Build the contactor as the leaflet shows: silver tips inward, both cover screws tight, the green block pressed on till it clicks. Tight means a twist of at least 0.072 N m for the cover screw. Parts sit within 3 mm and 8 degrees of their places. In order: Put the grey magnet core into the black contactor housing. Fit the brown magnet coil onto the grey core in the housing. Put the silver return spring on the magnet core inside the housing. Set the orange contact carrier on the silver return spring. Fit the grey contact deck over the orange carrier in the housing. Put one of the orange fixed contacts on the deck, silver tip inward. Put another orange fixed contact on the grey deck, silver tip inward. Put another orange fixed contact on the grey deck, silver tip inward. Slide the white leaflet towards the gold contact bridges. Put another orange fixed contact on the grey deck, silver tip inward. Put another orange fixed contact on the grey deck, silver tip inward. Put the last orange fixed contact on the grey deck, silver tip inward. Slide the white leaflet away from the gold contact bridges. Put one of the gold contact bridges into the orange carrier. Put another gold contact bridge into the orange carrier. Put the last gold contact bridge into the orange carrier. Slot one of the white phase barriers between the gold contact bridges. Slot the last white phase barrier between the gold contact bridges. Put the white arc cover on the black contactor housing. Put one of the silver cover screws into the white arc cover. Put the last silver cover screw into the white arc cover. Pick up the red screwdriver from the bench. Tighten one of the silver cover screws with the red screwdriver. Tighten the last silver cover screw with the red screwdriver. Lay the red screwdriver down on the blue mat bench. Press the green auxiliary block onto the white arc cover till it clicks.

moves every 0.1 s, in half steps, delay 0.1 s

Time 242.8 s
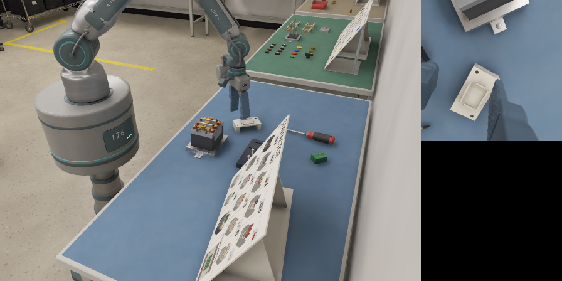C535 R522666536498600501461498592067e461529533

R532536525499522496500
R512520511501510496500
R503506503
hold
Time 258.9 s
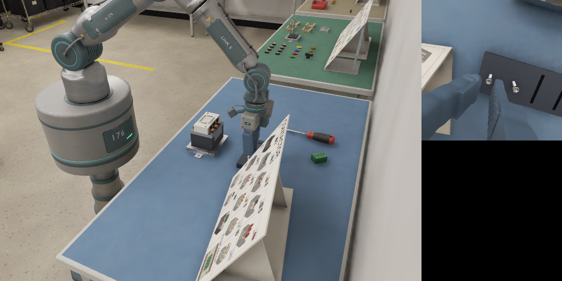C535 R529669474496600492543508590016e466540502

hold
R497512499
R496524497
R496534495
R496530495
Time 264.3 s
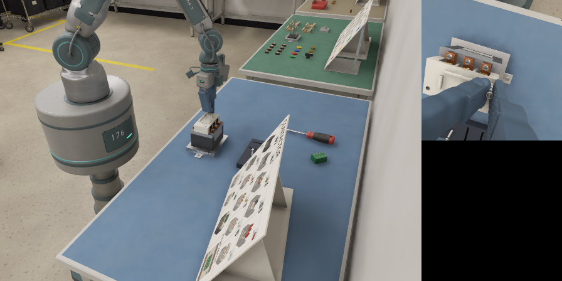C535 R495656517496599490543511589004e444513527

R501498506500500500510
hold
hold
hold
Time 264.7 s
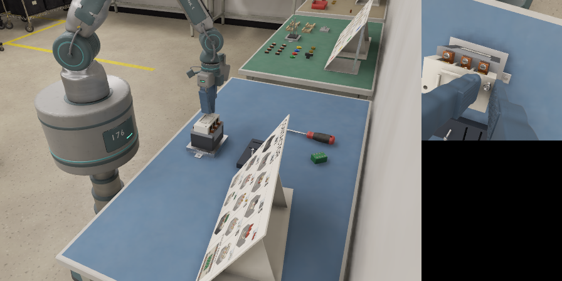C535 R495656518495599490543511589016e444513527

hold
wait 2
R498494501
R498490501
R498486501
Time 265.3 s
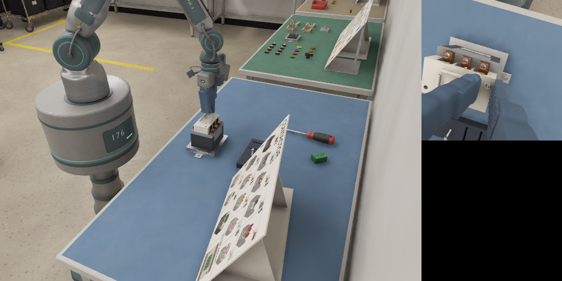C535 R495655518495599490543511589016e444513527

R496482500
R496474500
R499466498501502497500
R506458490501510497500
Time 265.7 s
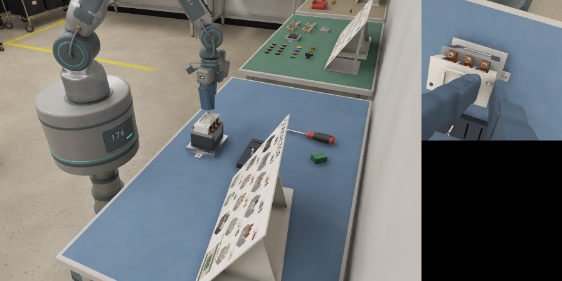C535 R495652518496599490543511589016e441511527

R515454480500520500500
R529478465501538502500
R542508453502556499500
R551530444502566499500
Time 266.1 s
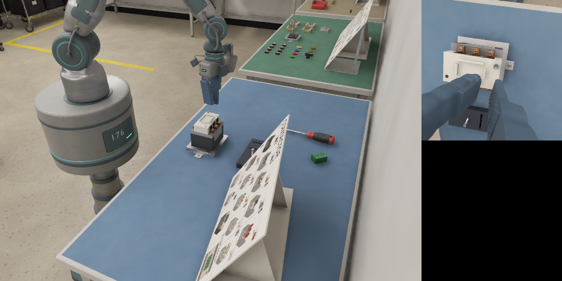C535 R500646514494599491560510579016e439510525

R552532440502568499500
R551534441501568499500
R552534441500568497500
R553534440499568497500
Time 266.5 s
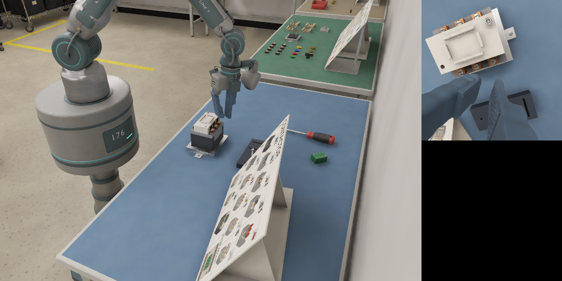C535 R510652503491600495587510548016e450519518

R554534440499568497500
R555534442501568498500
R554534443500568498500
R551532443498566496500
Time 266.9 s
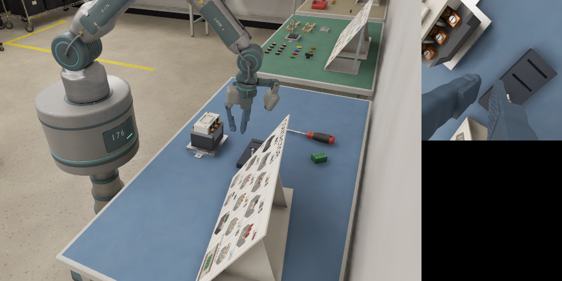C535 R521659492490600500600510501016e460530510

R547532449498560496500
R533530464499542496500
R520528478499526498500
R507516491
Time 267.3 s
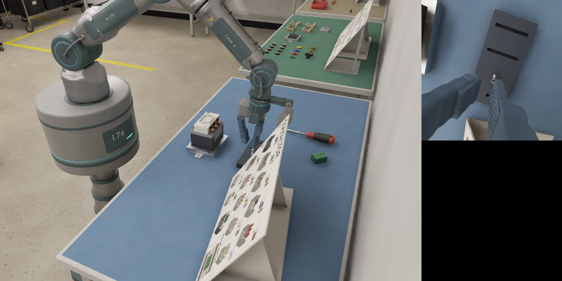C535 R531667481492600503591509459016e467541503

hold
hold
hold
hold
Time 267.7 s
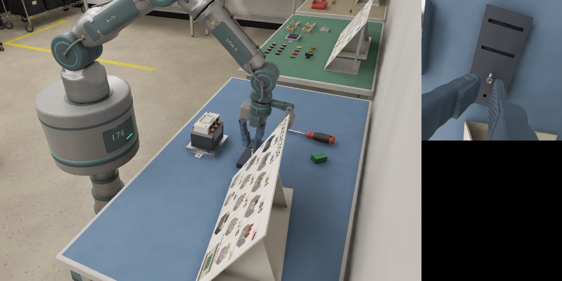C535 R532669480492600503590508457016e468543502

R496504500502500499500
R494508501
R494512501
R496510502
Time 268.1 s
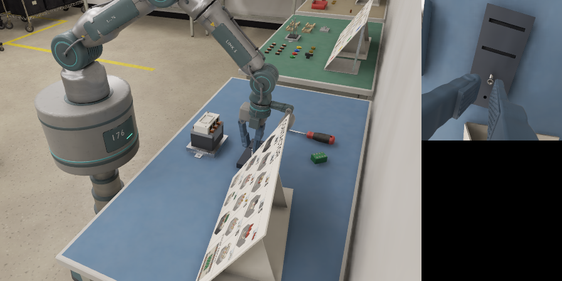C535 R532670480492600504590508457016e468544502

R496512502
R496512500
R496518500
R494524501
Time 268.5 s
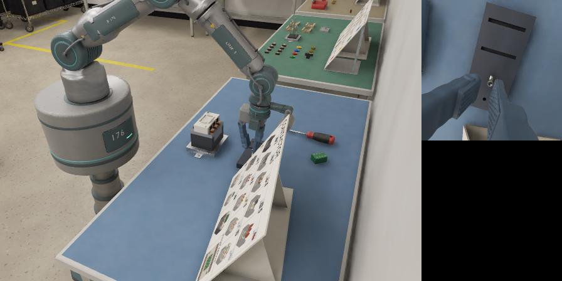C535 R532671480493600503590508457016e469544501

R492530502
R490534503
R496522500
R496504502
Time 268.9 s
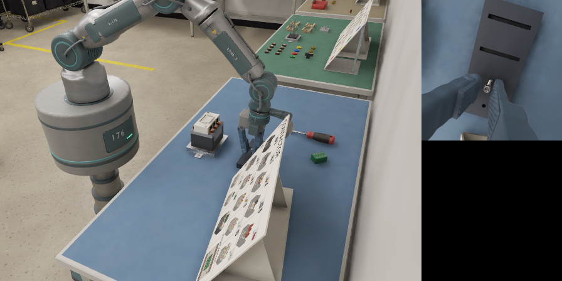C535 R532677480492600504590509457016e470547501

R495504503
R496506502
hold
R497500499
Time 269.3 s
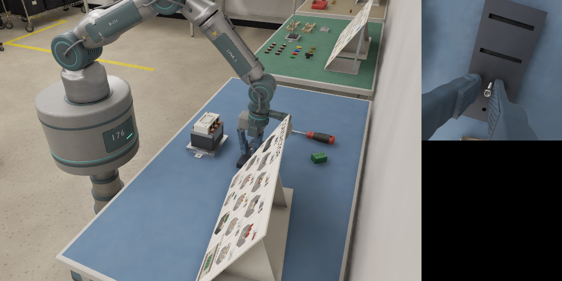C535 R531678481493600503590508457016e471548501

R497500499500500500484
hold
hold
hold
hold
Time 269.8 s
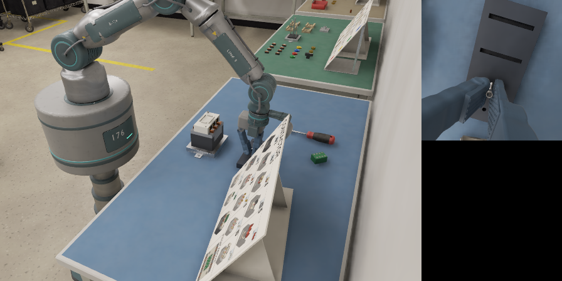C535 R531678481493600503590508457005e471548501

hold
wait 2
R497488499
R497474499
R497456499
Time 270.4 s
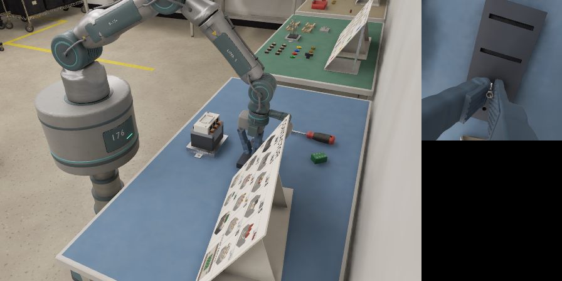C535 R531677481492600503590508457005e470548501

R492444502
R469442508
R440444518
R412442525
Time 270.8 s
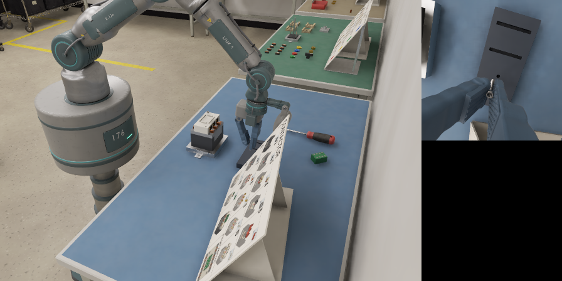C535 R528667482493600503590508457004e466540502

R400434528
R395432531
R396432532
R399436531
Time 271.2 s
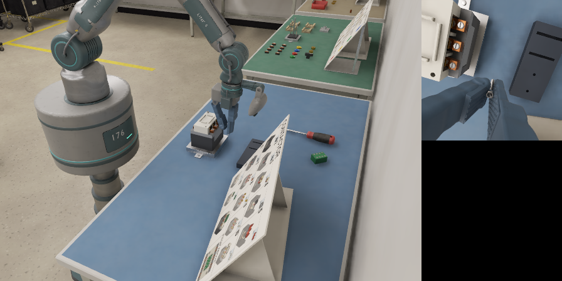C535 R511656487494600503590507457004e452523507

R408446526499500503500
R434480519
R463512511
R487522504
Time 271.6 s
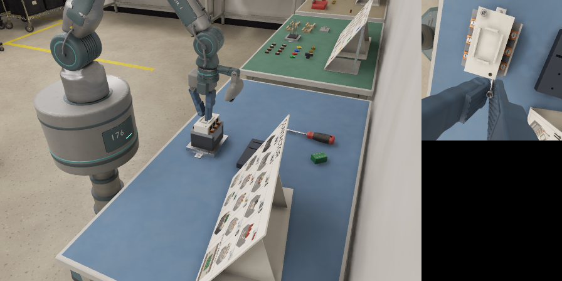C535 R492647493493600502590507457004e438511511

hold
hold
hold
hold
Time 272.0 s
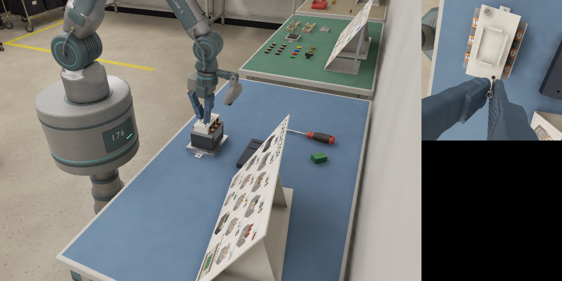C535 R491650493492600503590508457004e439512511

hold
R498502501501500502500
R497504504
R497508504
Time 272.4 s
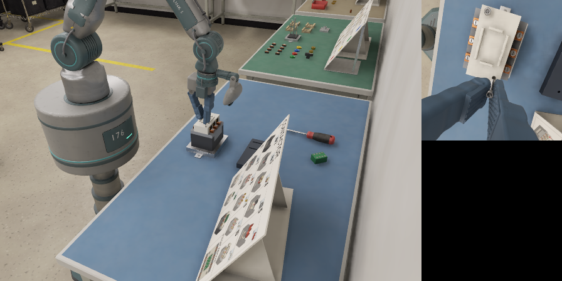C535 R491650493492600503590509457004e439512511

R499508503
R498508501
R498508501
R497508499
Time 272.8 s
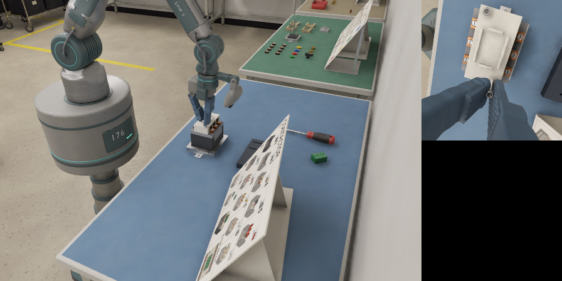C535 R492652494492600503590509457004e441513511

R497508499
R497508499
R498508501
R498508501
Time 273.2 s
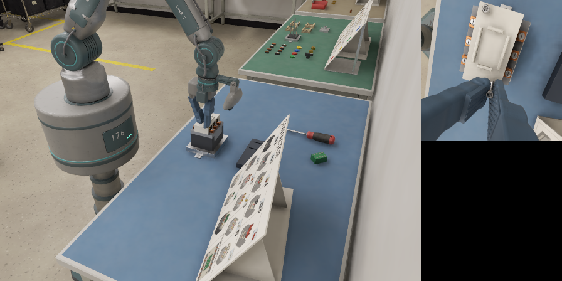C535 R491654493492600503590509457004e442514510

R498508501
hold
hold
hold
R499498498500500500514
